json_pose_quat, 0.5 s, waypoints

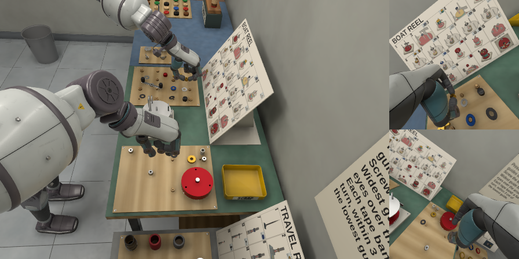R 624 -235 169, 1 0 -100, 100 -1 1, 11, tips 21 36 153, 23 80 155, 9 54 92. L 724 205 42, 1 1 -100, -100 0 -1, 1, tips 24 -42 132, 27 -72 135, 9 -55 81. Base. Camera 643 -603 728, 11 62 -78, 99 -7 8
{"right": {"position": [0.624, -0.235, 0.169], "rotation": [0.003, 0.710, 0.705, 0.000], "gripper": 0.011, "thumb": [0.021, 0.036, 0.153], "index": [0.023, 0.080, 0.155], "middle": [0.009, 0.054, 0.092]}, "left": {"position": [0.724, 0.205, 0.042], "rotation": [0.005, -0.708, 0.706, 0.001], "gripper": 0.001, "thumb": [0.024, -0.042, 0.132], "index": [0.027, -0.072, 0.135], "middle": [0.009, -0.055, 0.081]}, "base": [0.000, 0.000, 0.000]}

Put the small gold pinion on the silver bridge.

{"right": {"gripper": 0.010, "middle": [0.009, 0.055, 0.092]}, "left": {"position": [0.682, 0.128, 0.094], "rotation": [0.001, -0.472, 0.881, 0.001], "gripper": 0.000, "thumb": [0.024, -0.044, 0.132], "index": [0.027, -0.071, 0.134]}}
